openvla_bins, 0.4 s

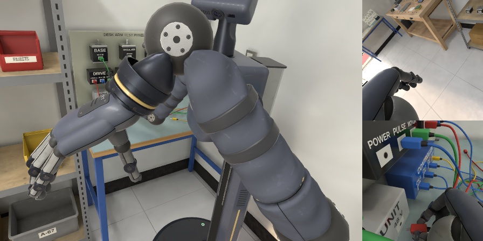R -363 -130 1478, -39 42 82, 85 -17 49, 1, tips 15 35 124, 16 57 125, 7 44 65, -10 42 59, -21 41 53. L -125 79 334, -9 88 46, 98 0 19, 96, tips 15 12 123, 21 -106 124, 4 -106 125, -13 -107 122, -28 -104 102. Base. Camera 666, 9 -88 -46

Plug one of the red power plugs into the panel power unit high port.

127 128 129 126 145 137 2 128 128 128 128 128 128 128 128 128 128 128 128 128 128 128 128 128 128 128 128 128 255 128 128 128 128 128 128 128 128 128 128 128 128 128 128 128 128 128 128
